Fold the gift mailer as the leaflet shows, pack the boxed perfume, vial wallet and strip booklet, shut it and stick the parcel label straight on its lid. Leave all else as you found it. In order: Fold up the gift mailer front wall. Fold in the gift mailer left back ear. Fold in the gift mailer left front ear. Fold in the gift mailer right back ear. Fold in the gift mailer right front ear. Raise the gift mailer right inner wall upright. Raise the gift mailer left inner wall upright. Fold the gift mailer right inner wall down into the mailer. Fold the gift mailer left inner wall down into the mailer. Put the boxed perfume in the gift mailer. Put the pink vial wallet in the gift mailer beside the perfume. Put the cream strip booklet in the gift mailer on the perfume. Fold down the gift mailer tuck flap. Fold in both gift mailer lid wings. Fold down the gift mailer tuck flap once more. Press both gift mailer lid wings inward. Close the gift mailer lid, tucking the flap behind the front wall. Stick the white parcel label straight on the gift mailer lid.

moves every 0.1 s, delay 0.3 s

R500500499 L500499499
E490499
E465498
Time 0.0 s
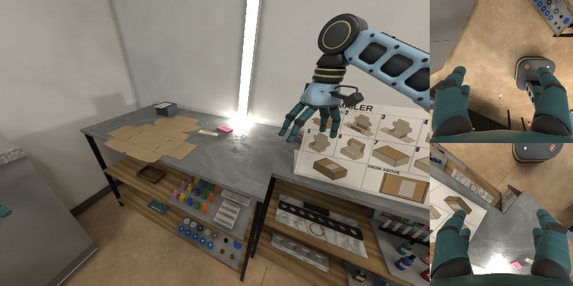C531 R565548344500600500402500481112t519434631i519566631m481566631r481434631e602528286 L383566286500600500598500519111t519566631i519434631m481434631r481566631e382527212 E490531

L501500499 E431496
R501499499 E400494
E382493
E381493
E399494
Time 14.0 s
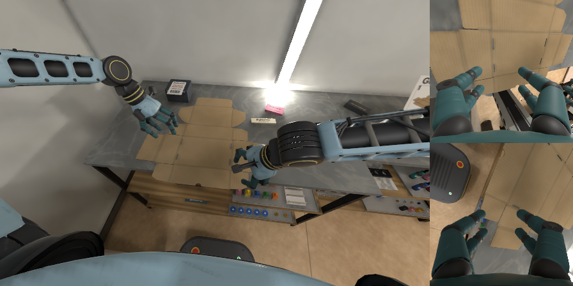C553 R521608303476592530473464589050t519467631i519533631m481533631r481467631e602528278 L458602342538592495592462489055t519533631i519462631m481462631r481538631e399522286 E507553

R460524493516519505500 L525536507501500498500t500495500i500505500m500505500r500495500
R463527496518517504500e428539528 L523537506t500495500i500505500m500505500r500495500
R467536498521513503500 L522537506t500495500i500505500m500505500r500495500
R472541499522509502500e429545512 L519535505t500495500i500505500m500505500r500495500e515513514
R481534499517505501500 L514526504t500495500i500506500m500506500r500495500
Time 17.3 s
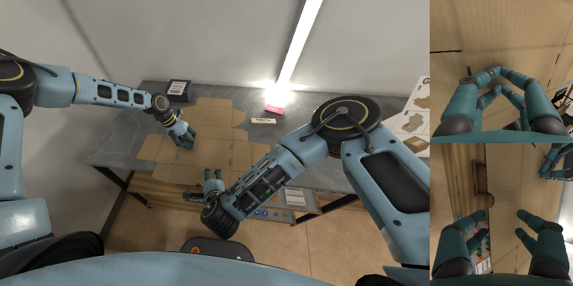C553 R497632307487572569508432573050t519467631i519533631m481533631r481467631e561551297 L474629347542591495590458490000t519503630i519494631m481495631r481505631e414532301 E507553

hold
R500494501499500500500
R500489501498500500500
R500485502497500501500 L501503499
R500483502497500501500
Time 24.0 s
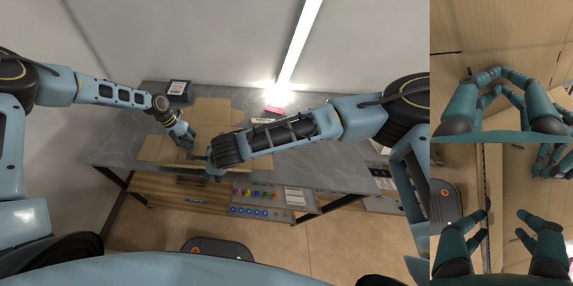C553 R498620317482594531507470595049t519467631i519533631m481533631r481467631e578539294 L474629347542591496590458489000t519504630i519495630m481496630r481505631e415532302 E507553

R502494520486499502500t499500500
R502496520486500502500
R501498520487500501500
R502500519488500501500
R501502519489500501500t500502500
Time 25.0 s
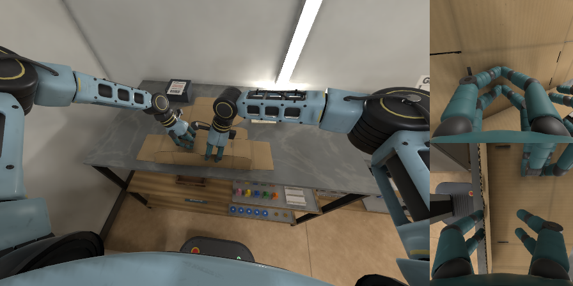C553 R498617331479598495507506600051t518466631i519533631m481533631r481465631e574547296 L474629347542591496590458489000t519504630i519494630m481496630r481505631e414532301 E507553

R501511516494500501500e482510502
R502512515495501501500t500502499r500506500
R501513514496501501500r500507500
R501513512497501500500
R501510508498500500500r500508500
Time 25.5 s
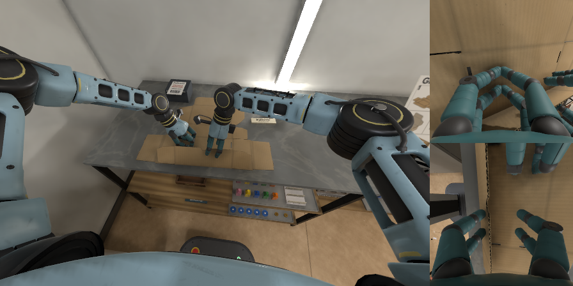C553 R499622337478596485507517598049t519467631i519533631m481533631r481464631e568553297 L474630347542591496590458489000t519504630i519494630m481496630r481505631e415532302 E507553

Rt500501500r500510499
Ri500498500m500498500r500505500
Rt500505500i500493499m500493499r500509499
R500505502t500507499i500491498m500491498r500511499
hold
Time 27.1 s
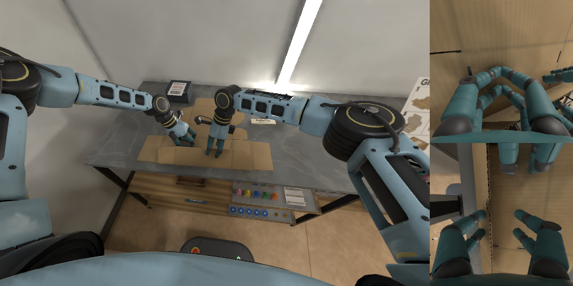C553 R499622336478597488507514599046t519468631i519530631m481530631r481463631e570552296 L474630347542591496590458489000t519504630i519495630m481496630r481505631e415532302 E507553

R499494476511500499500e515481495
R499496475512500499500
R499498475514500499500i500501500m500501500r500502500
R499499478513500499500
hold
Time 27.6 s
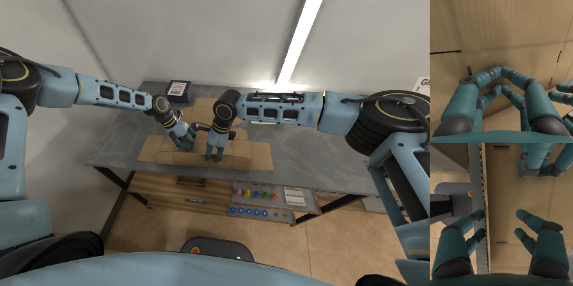C553 R498618328479598502507500600050t519466631i519532631m481532631r481465631e577545295 L474630347542591496590458489000t519504630i519495630m481496630r481505631e415532302 E507553

hold
hold
hold
hold
R500502494503500500500
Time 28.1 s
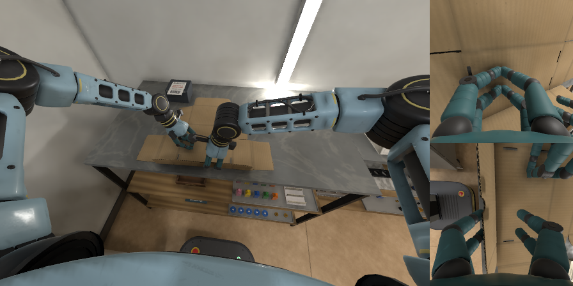C553 R498617322480597515507487599051t519466632i519533631m481533631r481467631e578540294 L474629347542591496590458489000t519504630i519495630m481496630r481505631e415532302 E507553

R500503489507500500500
R499505485510500499500
R499505484512500499500
R499506484513500499500
R499506485514500499500e492492500
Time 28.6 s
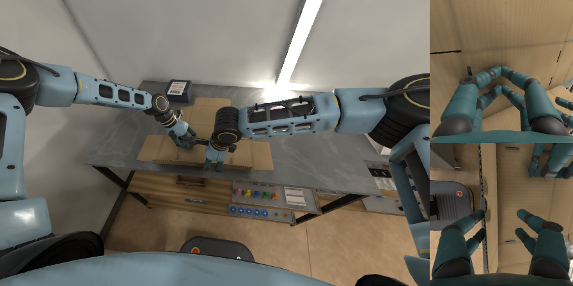C553 R498618320481596520507481598051t519466632i519533631m481533631r481467631e578539294 L474629347542591496590458489000t519504630i519495630m481496630r481505631e415532302 E507553

R499505489
hold
R500501497
R501500499501500500500
hold
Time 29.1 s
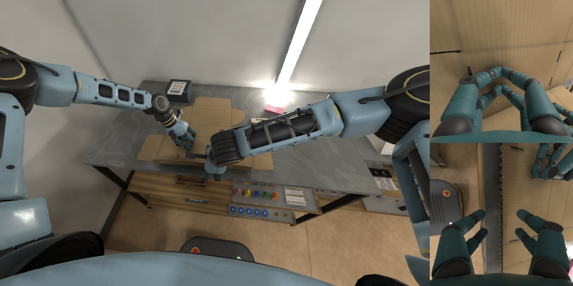C553 R497620316482592534507466594051t519466632i519533631m481533631r481467631e576536294 L474629347542591496590458489000t519504630i519495630m481496630r481505631e415532302 E507553

hold
hold
Rt500505500i500495500m500495500r500505500
hold
Rt500505500i500495500m500495500r500505500
Rt500506500i500495500m500495500r500505500
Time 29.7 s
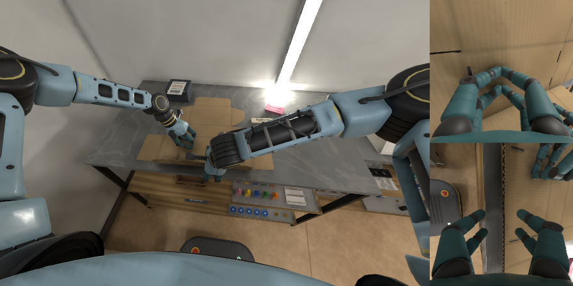C553 R497620316482592535507466594049t519467632i519532631m481533631r481467631e576536294 L474629347542591496590458489000t519504630i519495630m481496630r481505631e415532302 E507553

Rt500506500i500495500m500495500r500505500
Rt500506500i500495500m500495500r500505500
Rt500506500i500494500m500494500r500505500
Rt500506500i500495500m500495500r500505500
Rt500506500i500495500m500495500r500505500
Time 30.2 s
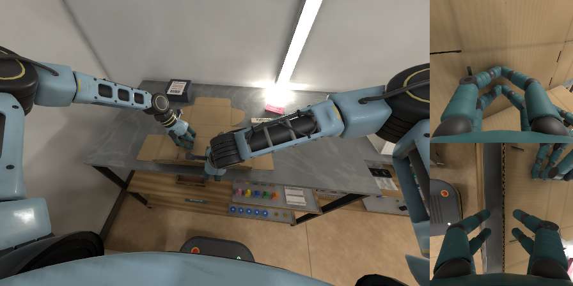C553 R497620316482592535507466594031t519477632i519524631m481524631r481476631e576536294 L474629347542591496590458489000t519504630i519495630m481496630r481505631e415532302 E507553

Rt500506500i500495500m500495500r500505500
Rt500506500i500495500m500495500r500505500
Rt500506500i500495500m500495500r500505500
Rt500506500i500495500m500495500r500505500
Rt500506500i500495500m500495500r500505500
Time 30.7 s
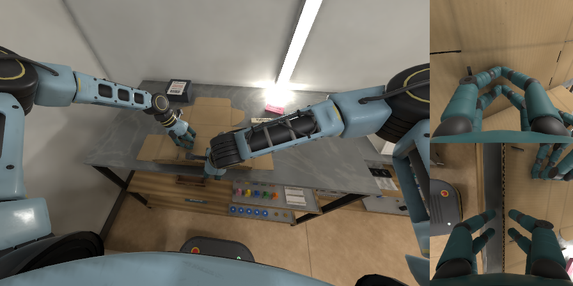C553 R497620316482592535507466594015t519486632i519517631m481517631r481483631e576536294 L474629347542591496590458489000t519504630i519495630m481496630r481505631e415532302 E507553

Rt500506500i500495500m500495500r500505500
Rt500505500i500495500m500495500r500505500
Ri500495500m500495500r500505500
Ri500499500m500499500r500505500
Rr500505500
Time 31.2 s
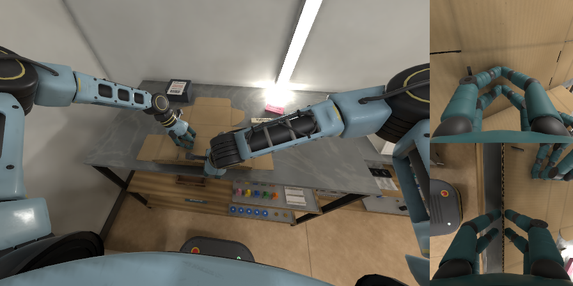C553 R497620316482592535507466594001t519494632i519511631m481511631r481489631e576536294 L474629347542591496590458489000t519504630i519495630m481496630r481505631e415532302 E507553

Rt500507497i500493497m500493497r500505498
Rt500513494i500483492m500483492r500513493
Rt500518490i500474486m500474486r500521487
Rt500518489i500474485m500474485r500521486
Rr500520487 L499501498t500479487i500530479m500529479r500470478
L493490497499500499500t500490493i500519488m500518488r500482488e488500495
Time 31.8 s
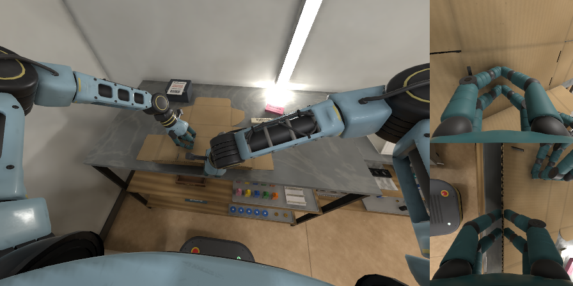C553 R497620316482592535507466594000t519496631i519509631m481509631r481495630e576536294 L474629347542591496590458489000t519504630i519495630m481496630r481505631e415532302 E507553

L486477496499500497500t500512500i500493499m500493499r500507499e474500487
L481464496499500496500t500527501i500475501m500474501r500526501e465499480
L477458495499500495500i500473501m500472501r500527501
L476456495499500495500t500519500
L475456495499500495500t500508500i500489500m500489500
L476457495499500495500
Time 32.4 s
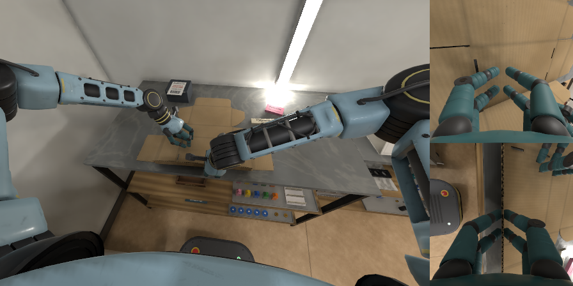C553 R497621315482592535507466594000t519496631i519509631m481508631r481495630e576536293 L470621346545589495589455490031t519525631i519478631m481478631r481522631e406532296 E507553

L477458494499500495500
L478458494499500495500
L479459495499501495500
L485469496
hold
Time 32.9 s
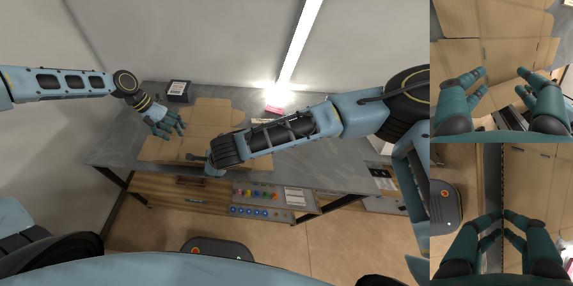C553 R497621315482592535507466594000t519496631i519509631m481508631r481495630e576536294 L460605344551586495585449491049t519533631i519467631m481467631r481533631e395529286 E507553

L497492499499500499500
hold
hold
hold
hold
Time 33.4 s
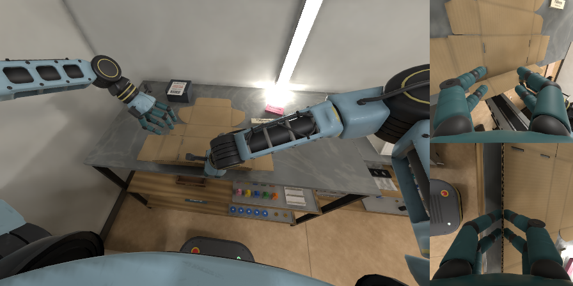C553 R497621315482592535507466594000t519496631i519509631m481508631r481495630e576536294 L456597344554584494583446491049t519533631i519467631m481467631r481533631e392529282 E507553

L498498499
L491497501501498501500
L479494505501495501500e495498492
L466491508501492501500
L452489509501489501500e489497482
Rt500517491r500519489 L439487509501486501500e486498477
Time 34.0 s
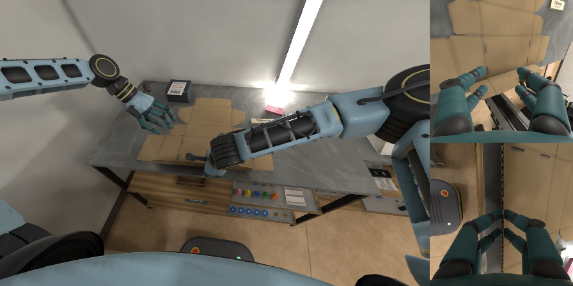C553 R497621315482592535507466594000t519496631i519509631m481508631r481495630e576536294 L454597344554584495584446492049t519533631i519467631m481467631r481533631e391529281 E507553

L428486507501483501500e484499472
L420486503500481499500e482504469
L415489497499480497500e481509467
L415494490498480494500e480516466
L419501483496481491500e481523467
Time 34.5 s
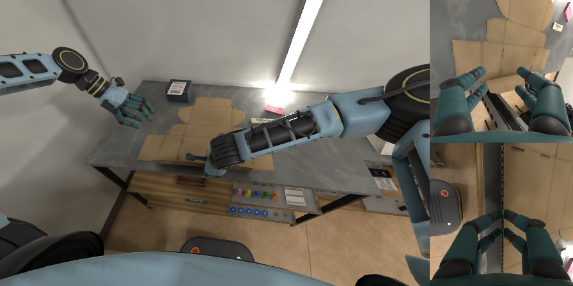C553 R497620315482592535507466594000t519496631i519509631m481508631r481495630e576536293 L427591348554584508583446509049t519533631i519467631m481467631r481533631e385529271 E507553

L427510478495482488500
L440520474494485485500
L456529474493488482500e490541484
L474535477492493481500
L493538481491498480500e498551502
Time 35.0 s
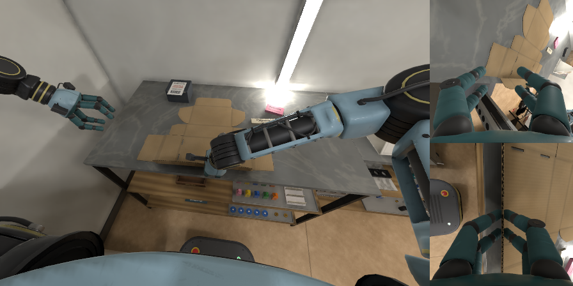C553 R498621316482592535507466594000t519496631i519509631m481508631r481495630e577536294 L400593343561577518571436530049t519533631i519467631m481467631r481533631e378539258 E507553

L509538488491502480500e503551512
L524535494492507481500e508546522
L536529502493512484500e513540532
L543520508494515487500e517530539
L545510513495517491500e520520544
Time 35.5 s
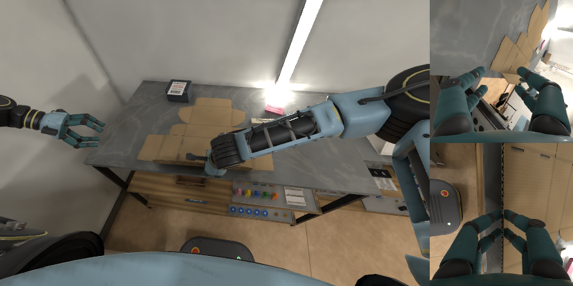C553 R498621316482592535507466594000t519496631i519509631m481508631r481495630e577536294 L396607337579560514551424540049t519533631i519467631m481467631r481533631e377556258 E507553

L544501515496518495500e523510545
L540493516498519498500e524502545
L535487516499518501500e524495543
L528482515500517503500e523489539
L522478514501515505500
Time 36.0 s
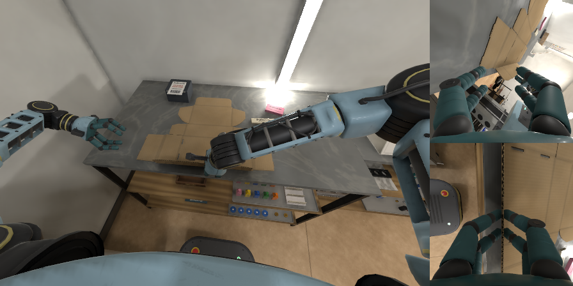C553 R498620315482592535507466594000t519496631i519509631m481508631r481495630e577536293 L414611341587549489549420534049t519533631i519467631m481467631r481533631e384564274 E507553

L516477513501512506500e520483529
Ri500474484 L512478511501510506500
L509480508501508506500e515483519
L506484506501506505500
L504488503
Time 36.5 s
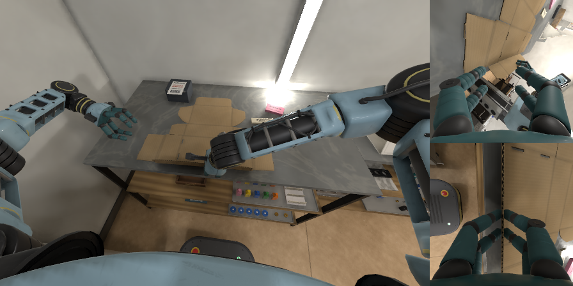C553 R498620315482592535507466594000t519496631i519509631m481508631r481495630e576536293 L420604346581553475558422524049t519533631i519467631m481467631r481533631e392559286 E507553

L503493501501502502500
hold
hold
hold
R501494495500499500500
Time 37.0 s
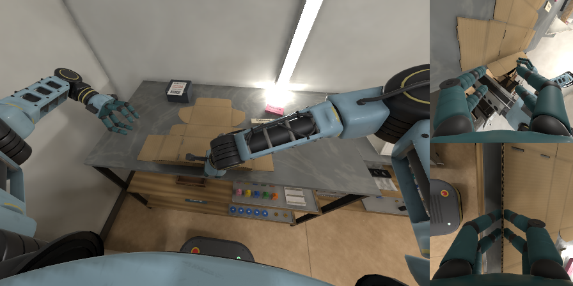C553 R498621315482592535507466594000t519496631i519508631m481508631r481495630e576536293 L422600348577557471563425520049t519533631i519467631m481467631r481533631e394556289 E507553

R501488492
R502483489501498500500
R502482488501498500500
R503482487501497500500
R503483487
R503484485500497500500
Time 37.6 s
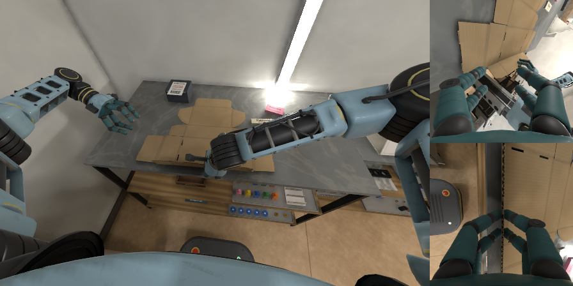C553 R498618313481592535506466594000t519496631i519509631m481508631r481495630e578534293 L422600348577557471563425520049t519533631i519467631m481467631r481533631e394556289 E507553

R503485484500497500500
R503486482500496500500
R504487481500496500500
R504488481500496500500
R503489480500496500500
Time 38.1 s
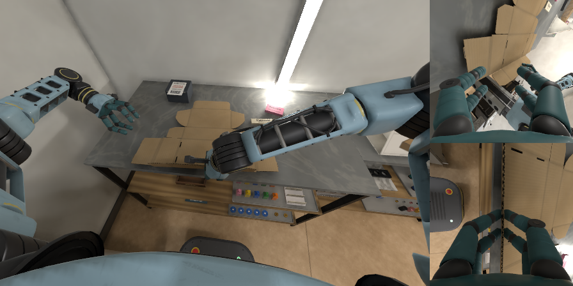C553 R499611308480592535502465594000t519496631i519509631m481508631r481495630e580530291 L422600348577557471563425520049t519533631i519467631m481467631r481533631e394556289 E507553

R503490480500496500500
R503490480500496500500
R504490480500496500500
R504491481500496500500e504492495
R503493486
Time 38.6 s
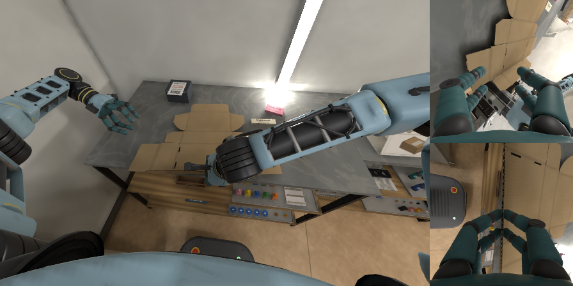C553 R500607301478592534497465594000t519496631i519509631m481507630r481494630e583528289 L422600348577557471563425520049t519533631i519467631m481467631r481533631e394556289 E507553

R502496492
hold
hold
hold
R501499499 L505505499500500497500t500506500i500494500m500494500r500506500
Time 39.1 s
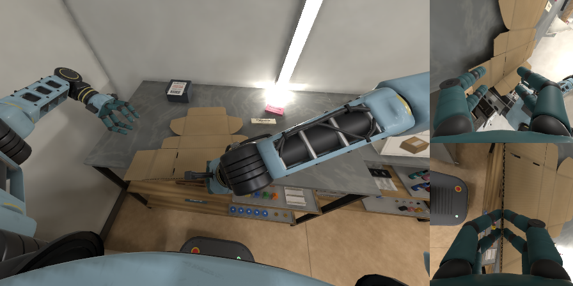C553 R501604296477592533494465593000t519496631i519509631m481507630r481494630e584526288 L422600348577557471563425520049t519533631i519467631m481467631r481533631e394556289 E507553

R500498499 L510511500501500493500t500510500i500490500m500490500r500510500
R500497500 L515516502501499490500
R500496500 L518518503501499488500
R500495500 L519519503501499488500m500497500
R500495500 L519520502501499488500
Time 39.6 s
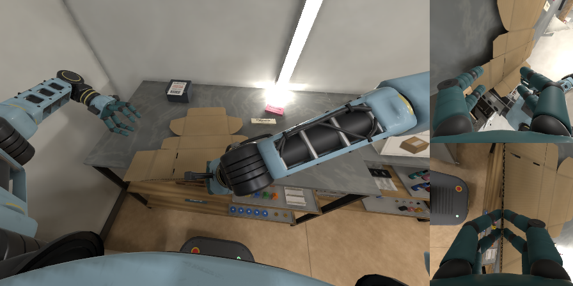C553 R500604296477592533494465594000t519496631i519509631m481507630r481494630e584525288 L424602349580553472559422519065t519541631i519460631m481460631r481540631e395558290 E507553

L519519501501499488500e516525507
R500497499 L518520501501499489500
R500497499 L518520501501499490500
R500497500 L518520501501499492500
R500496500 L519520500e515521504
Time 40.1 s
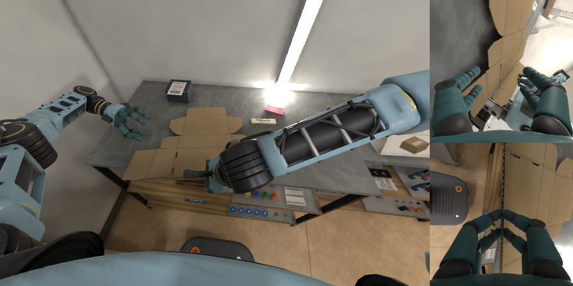C553 R500602296477592533494465594000t519496631i519509631m481507630r481494630e584525288 L431610350588540473545413519069t519543631i519458631m481457631r481543631e400566293 E507553

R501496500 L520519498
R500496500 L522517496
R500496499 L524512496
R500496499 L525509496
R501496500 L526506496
